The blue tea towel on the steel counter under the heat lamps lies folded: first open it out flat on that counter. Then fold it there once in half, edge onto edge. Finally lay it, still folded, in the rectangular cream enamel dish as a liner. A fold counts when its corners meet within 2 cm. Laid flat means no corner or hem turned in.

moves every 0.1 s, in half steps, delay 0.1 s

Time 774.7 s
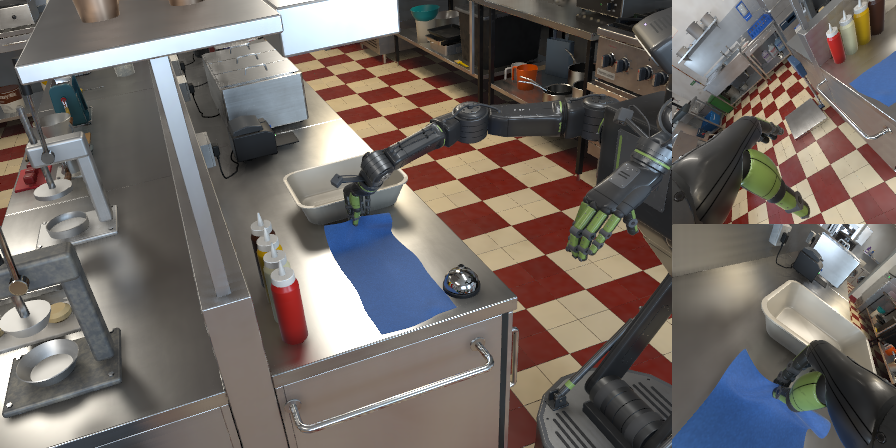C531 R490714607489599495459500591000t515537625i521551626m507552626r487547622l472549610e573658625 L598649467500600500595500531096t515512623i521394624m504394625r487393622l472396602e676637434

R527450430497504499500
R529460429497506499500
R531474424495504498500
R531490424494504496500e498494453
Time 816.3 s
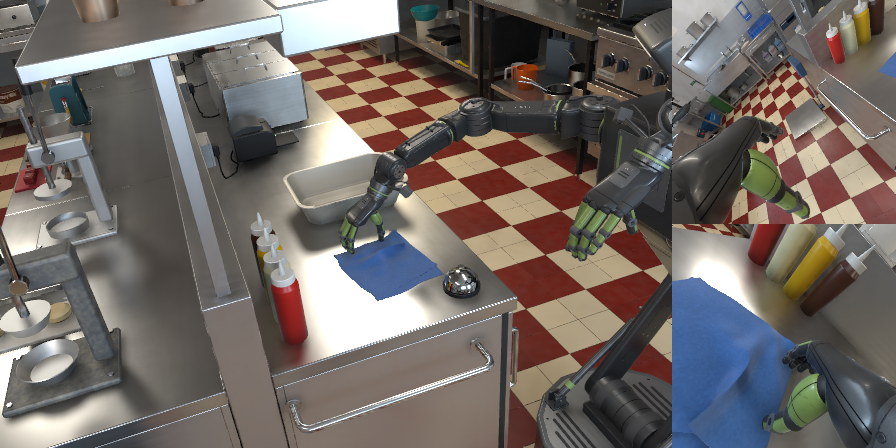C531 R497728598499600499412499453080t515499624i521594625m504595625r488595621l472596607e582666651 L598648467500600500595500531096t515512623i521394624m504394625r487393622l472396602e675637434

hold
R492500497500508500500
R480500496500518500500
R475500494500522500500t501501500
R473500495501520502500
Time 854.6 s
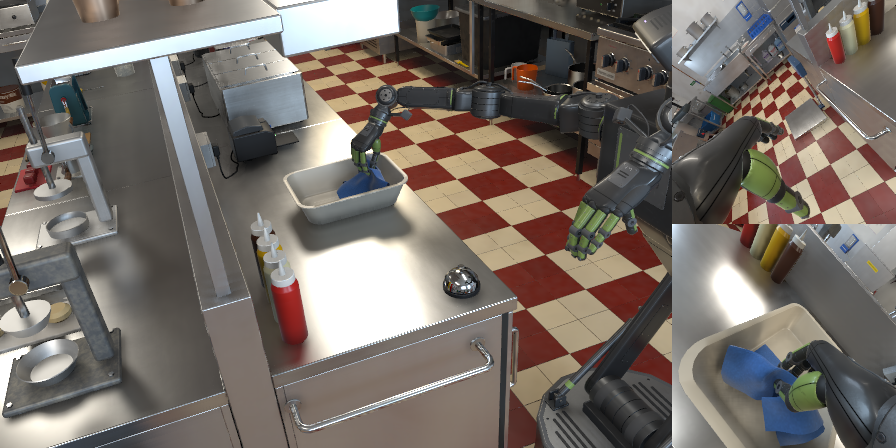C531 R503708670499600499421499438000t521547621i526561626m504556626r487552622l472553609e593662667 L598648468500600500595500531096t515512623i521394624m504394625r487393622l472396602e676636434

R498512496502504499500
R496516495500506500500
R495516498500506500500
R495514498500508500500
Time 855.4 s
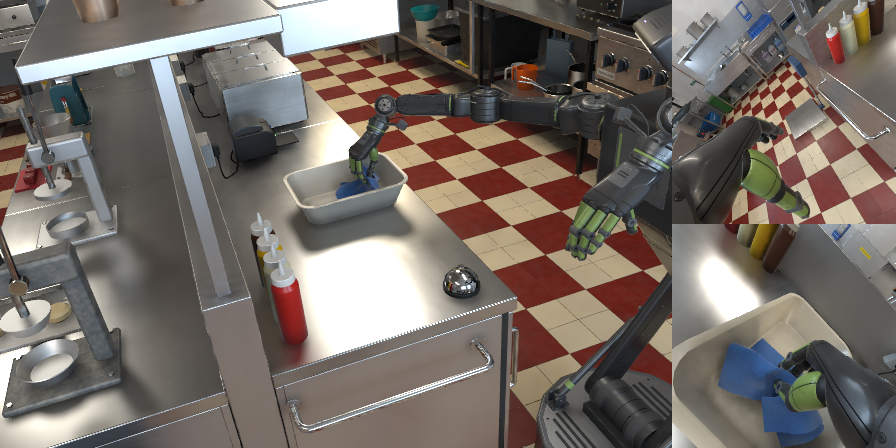C531 R500714669500600499415500447000t521547621i526561626m504556626r487552622l472553609e592664666 L598648468500600500595500531096t515512623i521394624m504394625r487393622l472396602e676636434

R492512497500512500500
R491512495500512500500e497498495
R493512494500510500500
R497504499
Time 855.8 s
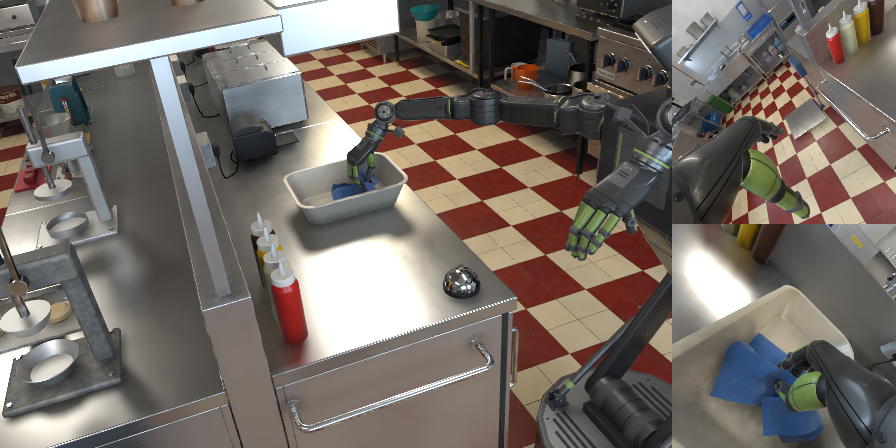C531 R498718668500600499411500455000t521547621i526561626m504556626r487552622l472553609e591665665 L598648468500600500595500531096t515512623i521394624m504394625r487393622l472396602e676636434

hold
R504498498
hold
hold
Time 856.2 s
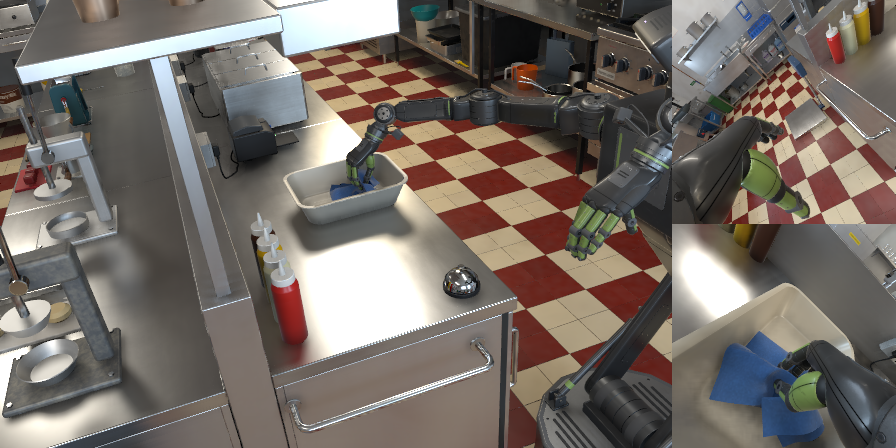C531 R497719668500600499410499456000t521547621i526561626m504556626r487552622l472553609e591665665 L598648468500600500595500531096t515512623i521394624m504394625r487393622l472396602e676636434

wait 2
R507502501501502502500
R512508503501504502500
R516512506499504503500
R516512506499504503500
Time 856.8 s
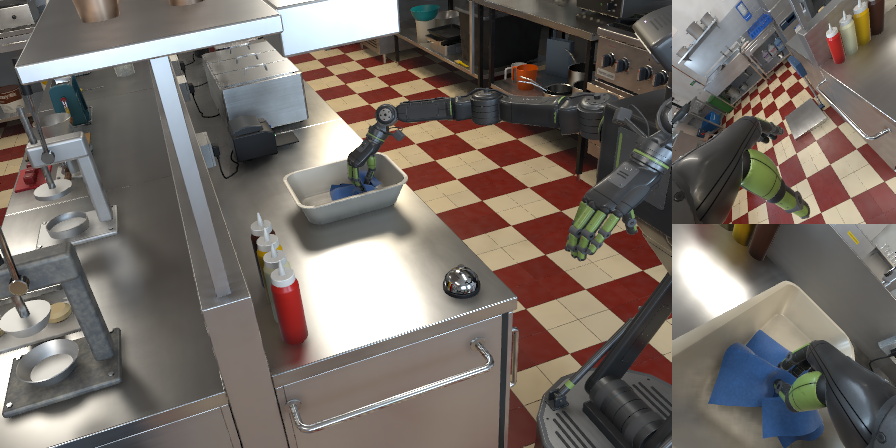C531 R498720669499600500410499457000t521547621i526561626m504556626r487552622l472553609e593666667 L598648468500600500595500531096t515512623i521394624m504394625r487393622l472396602e676636434

R515510504499504503500
R515510504499504503500
R515512504
R514512502498502501500
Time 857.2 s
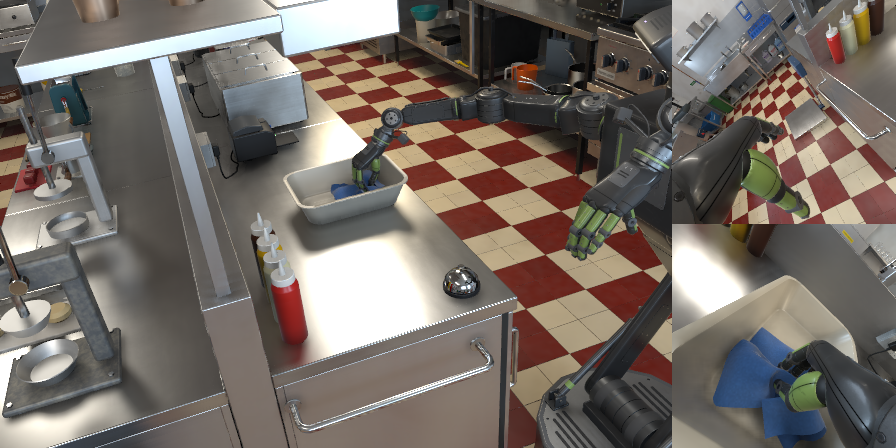C531 R501723670497600499409497460000t521547621i526561626m504556626r487552622l472553609e598667671 L598648468500600500595500531096t515512623i521394624m504394625r487393622l472396602e676636434

R509510500
R504510500501502502500
R504512498
R504514498
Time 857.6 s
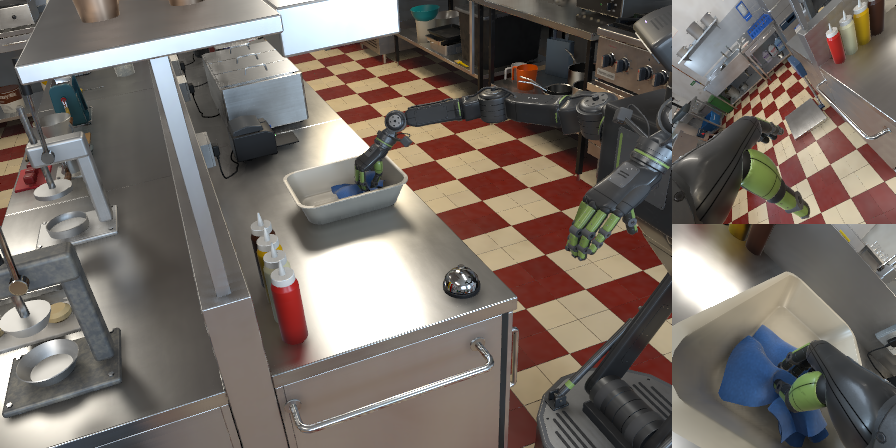C531 R503725670496600498408496461000t521547621i526561626m504556626r487552622l472553609e600668673 L598648468500600500595500531096t515512623i521394624m504394625r487393622l472396602e676636434

R502512499
hold
hold
R499508498t500529482i494476489r500499499
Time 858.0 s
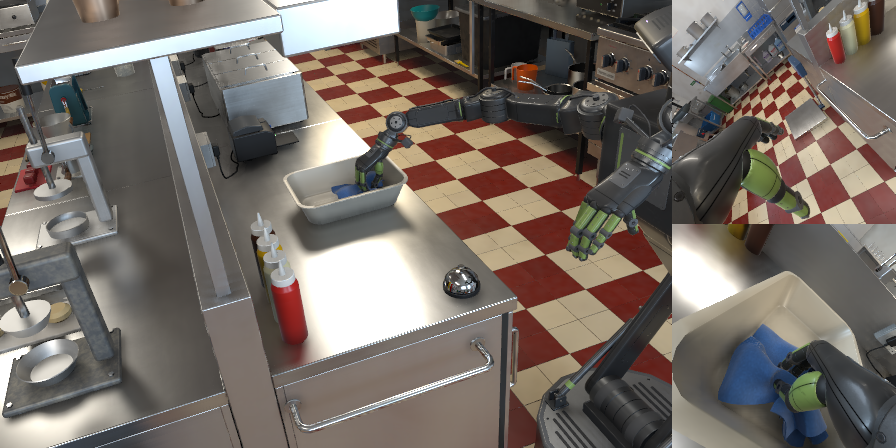C531 R503726670495600498408495462000t521547621i526561626m504556626r487552622l472553609e600668673 L599648467500600500595500531096t515512623i521394624m504394625r487393622l472396602e676636434

R497506497501500497500t498517491i495484493m500494495r500505500l499506501
R494506496t496491501i497502498m500509498r500511500l498513502
R494506496t496472504i498514499m500519499r500522500l499523501
R495504498t496468504i498516500m500519500l501519499
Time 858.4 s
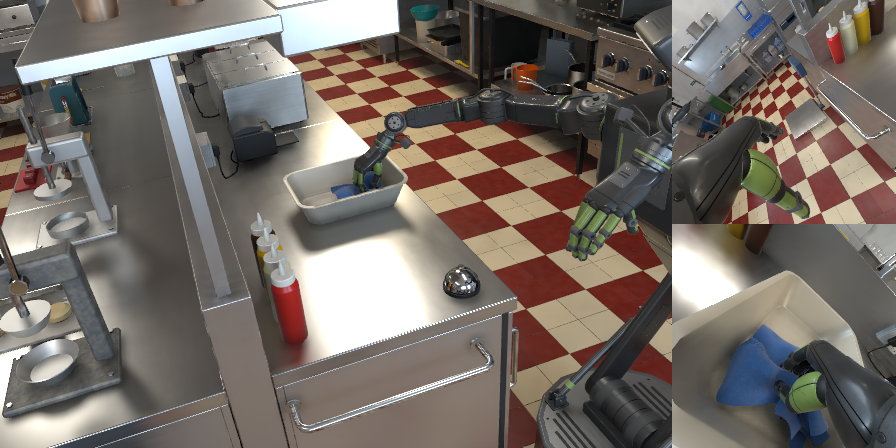C531 R502726670496600498408495462003t518543621i522562625m504561625r487560622l471562610e599668672 L598649467500600500595500531096t515512623i521394624m504394625r487393622l472396602e676636434

R495500498502502499500t498474502i498517500r501512499
R495500498t499483500i499511500m500504500r500505499l501505499
R495500498t499489500r500503500
R495500498t500493500
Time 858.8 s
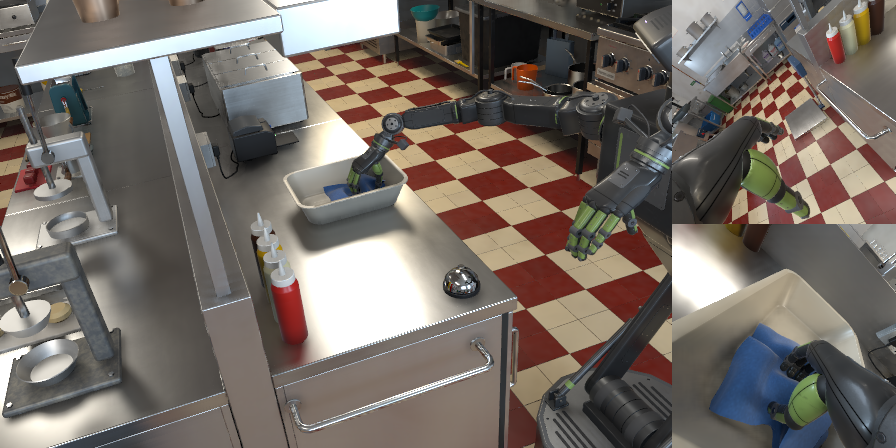C531 R500727670497600499407496462049t515515624i520581625m504577625r487576621l472578609e597668670 L598648467500600500595500531096t515512623i521394624m504394625r487393622l472396602e676636434

R495500498500502500500i500501500
R497500497t501508500i501498500m500499500r500497500l501497500
R497500497t501520498i501492500m500496499
R495500498t502531495i500486499m500493499
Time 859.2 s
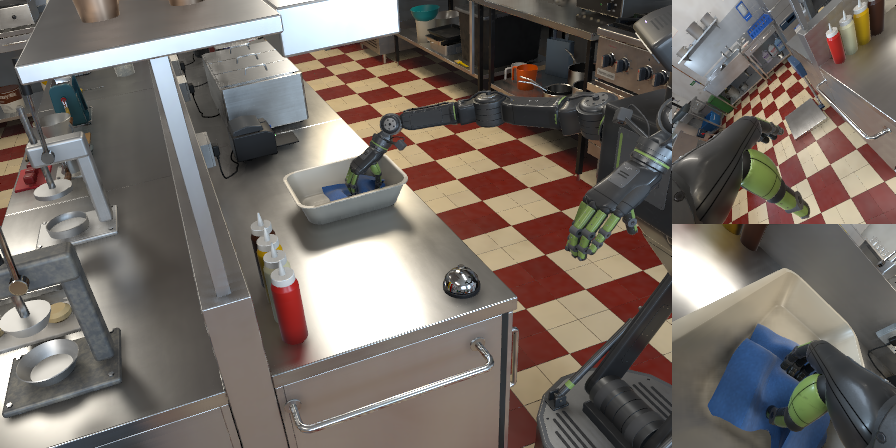C531 R499727669497600499407497463050t515514624i521581625m504576625r487576622l472577609e595669669 L598648468500600500595500531096t515512623i521394624m504394625r487393622l472396602e676636434

R494500496t502529493i500486498m500493498r500498500l500498500
R494498496499502503500t501513497i500491499m500494499r500495500l500495500
R495496498t500500501m500496500r500493500l500493500
R499496498500502500500t499493504i500500501m500497501r500493500l500493500
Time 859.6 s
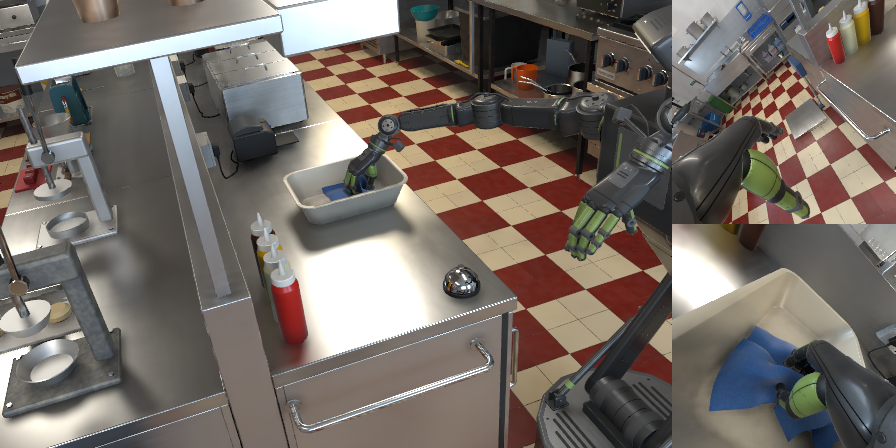C531 R497727669496600498407496464011t517542619i521567624m504568623r487572622l473573609e594669667 L598649468500600500595500531096t515512623i521394624m504394625r487393622l472396602e676636434

Rt499492503i500501501r500494500l500495500
Rt499494503m500498501r500495500l500496500
Rt500495502l500497500
Rt500496501r500498500
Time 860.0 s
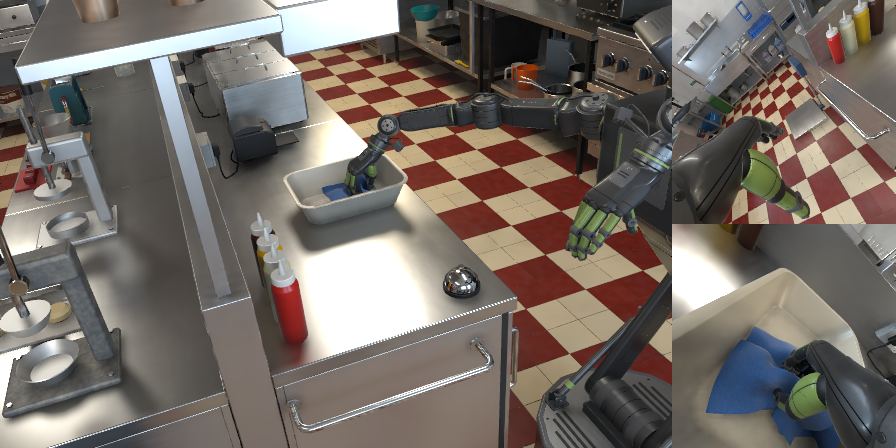C531 R497727669497600498407496465017t516535622i521567625m504566624r487565622l473567609e593669667 L598648468500600500595500531096t515512623i521394624m504394625r487393622l472396602e676636434

Rt500497501m500499500r500498500l500498500
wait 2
Rt500497500l500499500
R502502499
R502506499t500497501
R502506499
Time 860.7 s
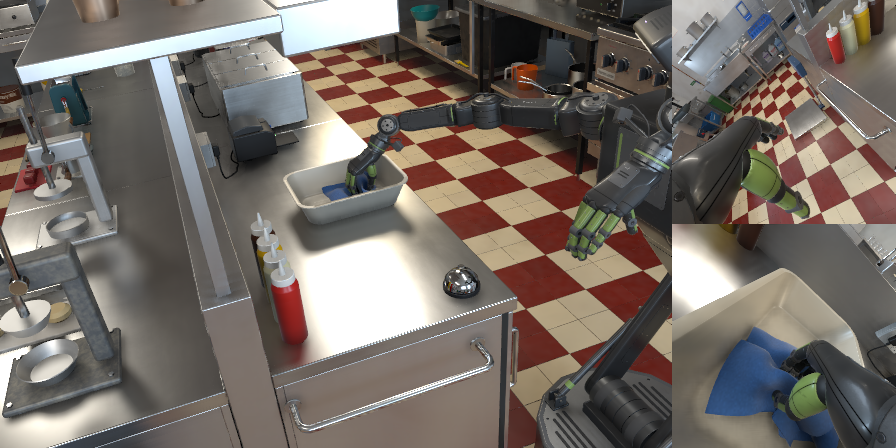C531 R497727669496600498407496464019t515532623i521567625m504564625r487562622l473563609e593669667 L598648468500600500595500531096t515512623i521394624m504394625r487393622l472396602e676636434

hold
hold
hold
Rt500494501i500503501m500503501r500502500l500503501
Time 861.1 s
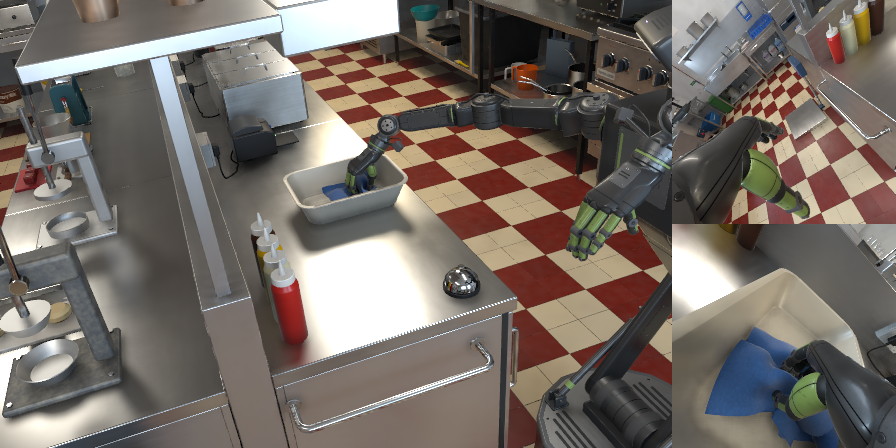C531 R497727669496600498407496465019t515532623i521567625m504564625r487562622l473563609e593669666 L598648467500600500595500531096t515512623i521394624m504394625r487393622l472396602e676636434

R498508501500502500500t500484502i500512502m500513502r500513501l500511501
R496508500t500473502i500522501m500519502r500527501l497526500
R497508499502502499500t500470501i500522500m500521500l498524498
R499510503502502499500t500471499m500517498l501516497
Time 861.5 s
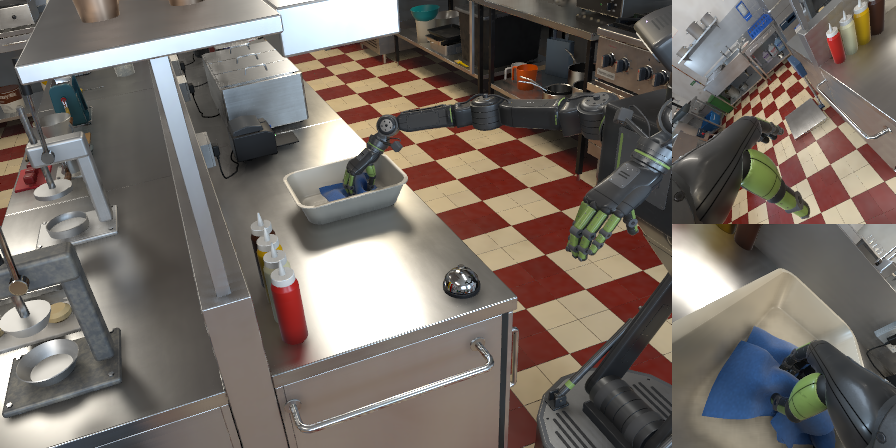C531 R495727668496600498406496465038t515524624i521579627m504576627r487575623l472576611e592669665 L598649467500600500595500531096t515512623i521394624m504394625r487393622l472396602e676636434

R499510503500502500500t501477498i500506499r500509498l502507497
R499510503500502500500t501484497m500505499
R498508501500504500500r500504499
R498506501t501499500m500499501r500498500l500501500
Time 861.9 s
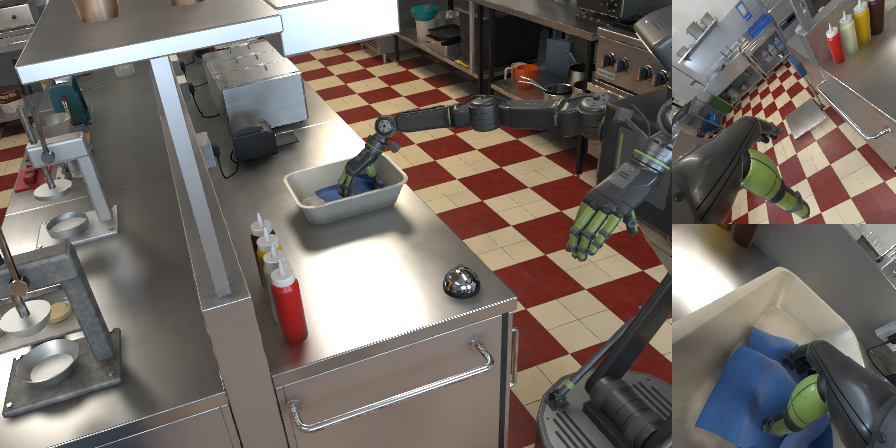C531 R495727668497600499406497467084t515494624i521593626m504593625r487592622l473591608e590669663 L598649467500600500595500531096t515512623i521394624m504394625r487393622l472396602e676636434

R498504501t501512502i500498500m500497500r500495500l500499501
R498504501501502502500t501519503i500495500m500496500r500495500
R496504500500504500500t500521503i500494501m500496500
R493506499t500516501i500495500m500497500r500497500l500499500
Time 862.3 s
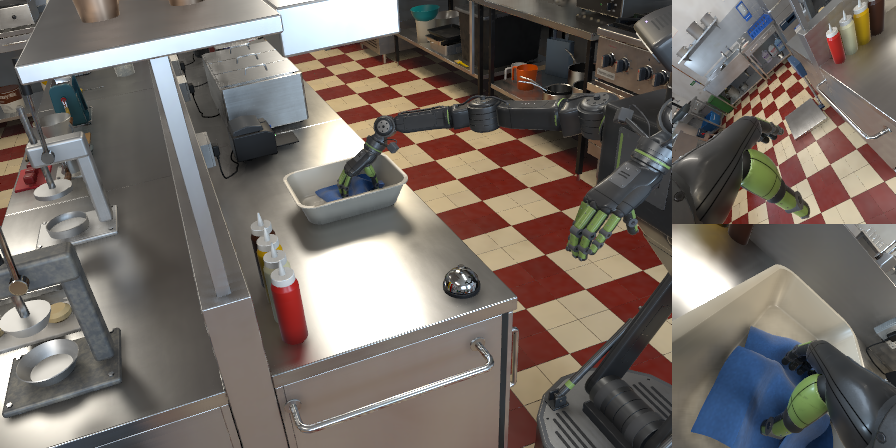C531 R494727668498600499405498469079t515496624i521591626m504590625r487589621l473589609e590669662 L599648467500600500595500531096t515512623i521394624m504394625r487393622l472396602e676636434

R493508499499502503500t500508500i500498500r500497500l499499500
Rt501503500r500497500l499499500
R500508500t501503500m500498500r500496500l499499499
Rt501502500l499500499
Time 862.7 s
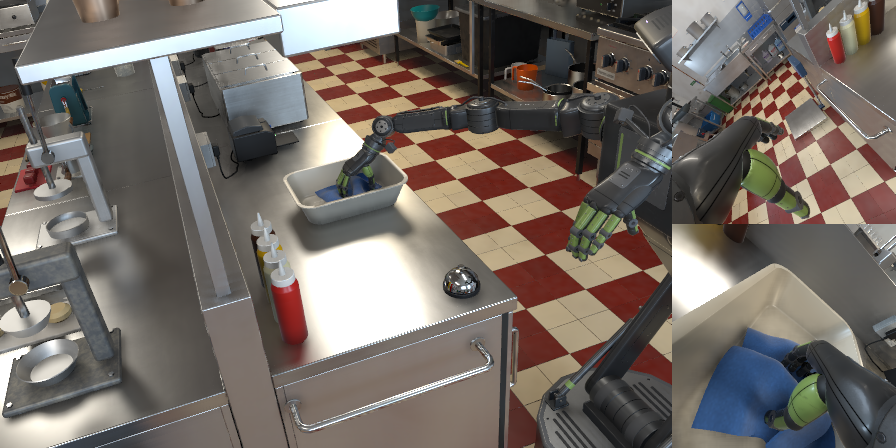C531 R493727668498600499404498471067t514505625i521587626m504587625r487586621l473584611e588669660 L598649467500600500595500531096t515512623i521394624m504394625r487393622l472396602e676636434

Rl499501498
Rt501501500r500498500
R502508499500500500500m500499500
R502508499501500497500l500501499
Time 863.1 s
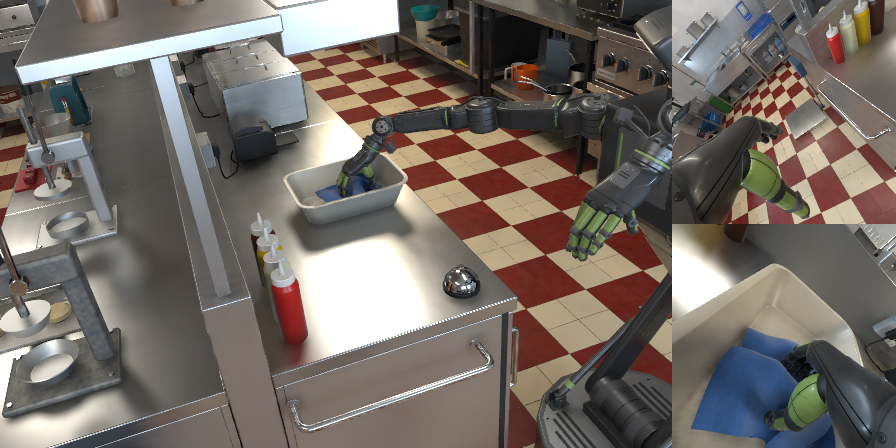C531 R493727668498600499404498471067t514504624i521587626m504586625r487582621l473582610e588669660 L598649467500600500595500531096t515512623i521394624m504394625r487393622l472396602e676636434

hold
hold
R503506501
hold
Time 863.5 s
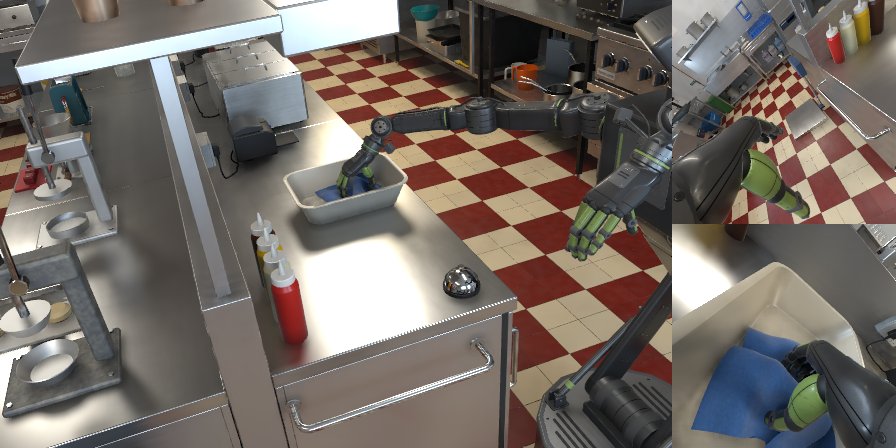C531 R493727668500600500404500471067t514504624i521587626m504585625r487581621l473583609e587669659 L598648467500600500595500531096t515512623i521394624m504394625r487393622l472396602e676636434

Rt501501500
R499506498500504500500t501497501i500505501m500505501r500506501l500505499
R497506497498508501500t501489500i500511500m500514501r500515501l500511498
R496506495498508501500t501485499i500517499m500520501r500520500l499519494
R498506496500508500500t502486498m500518499r500515499
